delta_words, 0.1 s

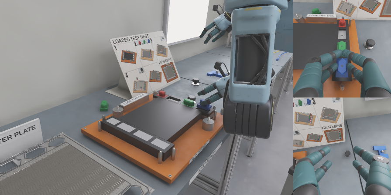R 308 177 1122, -44 76 47, 73 0 69, 50, tips 19 -33 131, 19 33 131, -19 33 131, -19 -33 131. L 231 345 783, -60 66 46, 60 0 80, 0, tips 19 7 128, 19 -7 128, -19 -17 131, -19 17 131. Base. Camera 449, 2 41 91, 100 -4 0

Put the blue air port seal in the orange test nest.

R right 0 open 1t500500500i500500500m500500500r500500500 L left 1 down 7 tipaway 0t500499500i500502499m500512496r500488496 B500500500
